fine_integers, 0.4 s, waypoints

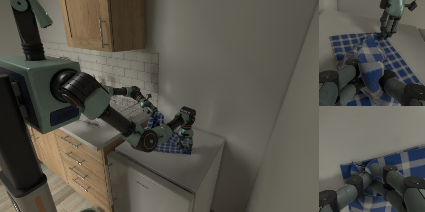R 549 -429 32, 0 1 -100, -30 96 0, 0, tips 0 -9 147, 12 5 148, -12 5 148. L 618 -166 151, -8 -87 -49, -99 1 15, 0, tips 0 6 147, 12 -6 147, -12 -6 148. Camera -232 -759 683, 76 50 -41, 56 -83 2
54893,-42940,3198,-4700,31059,80,0,0,-864,14694,1151,533,14835,-1152,492,14796,61815,-16604,15144,16015,-14864,7767,0,0,632,14700,1151,-592,14742,-1151,-613,14755

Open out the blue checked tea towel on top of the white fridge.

54868,-42878,4135,-4699,31060,79,0,0,1705,13204,1152,-1665,13653,-1151,-1499,13698,61846,-16565,15171,15943,-14944,7847,5,0,-2110,13052,1151,1475,13638,-1152,1448,13697
